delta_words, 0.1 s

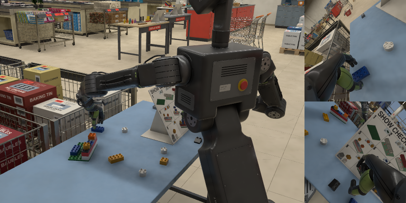R 221 649 1453, 0 100 0, -96 0 29, 26, tips 16 18 106, 16 76 108, 6 43 74, -10 40 67, -21 39 60. L -282 708 1527, 0 100 0, -25 0 -97, 57, tips 15 -11 124, 24 -83 125, 7 -83 126, -10 -40 66, -21 -39 60. Base. Camera 748, 1 35 94, 100 -2 0

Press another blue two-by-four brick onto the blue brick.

R right 0 tipaway 0 open 1t501499500i500500500m500500500r500500500l499501499 L down 10 tipaway 0 close 10t500496500i500505500m500506500r499500500l500499500 B500500500
